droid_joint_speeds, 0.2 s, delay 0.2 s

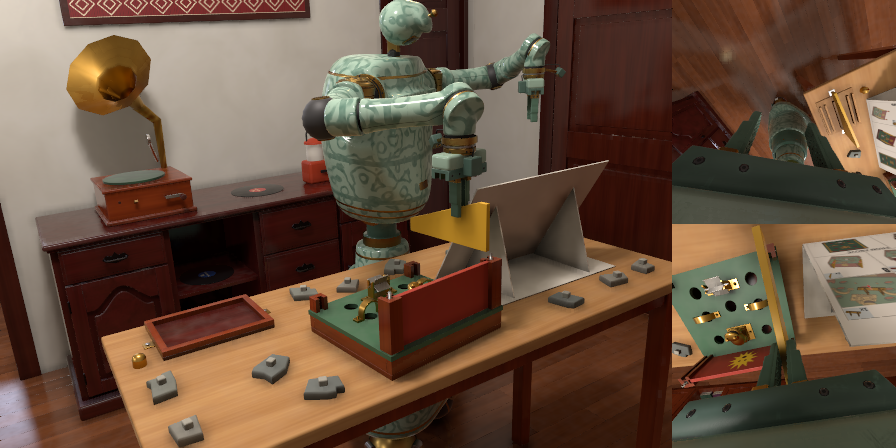R joints 85 77 -75 93 126 -115 -104, 444 -492 235, 0 0 -100, 38 93 0, 9. L joints 94 69 -68 120 151 -137 -54, 390 322 323, 0 0 -100, 37 -93 0, 62. Torso joints 338. Base. Camera 835 -1567 555, -52 81 -29, 85 52 -6

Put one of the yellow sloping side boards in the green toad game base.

[-0.07, 0.01, 0.00, 0.01, -0.08, 0.12, -0.07, 1.00, 0.00, 0.00, 0.00, 0.00, 0.00, 0.00, 0.00, 0.44, 0.000, 0.000, 0.000, 0.00]
